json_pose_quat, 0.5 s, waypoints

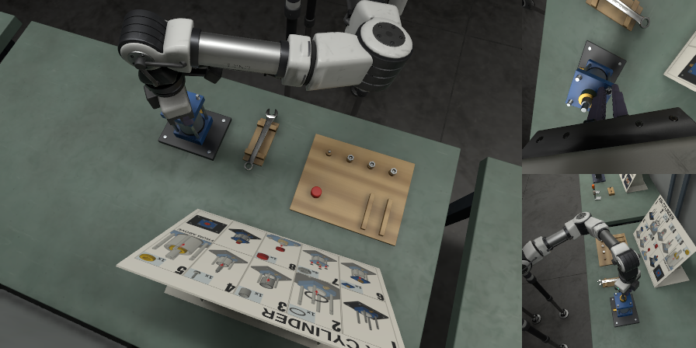R 716 -198 140, 0 0 -100, 78 63 0, 12. Base. Camera 970 97 747, -29 -16 -94, -35 94 -5
{"arm": {"position": [0.716, -0.198, 0.140], "rotation": [0.002, -0.433, -0.901, 0.000], "gripper": 0.012}, "base": [0.000, 0.000, 0.000]}

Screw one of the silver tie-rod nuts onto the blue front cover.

{"arm": {"rotation": [0.001, -0.454, -0.891, 0.000], "gripper": 0.027}}
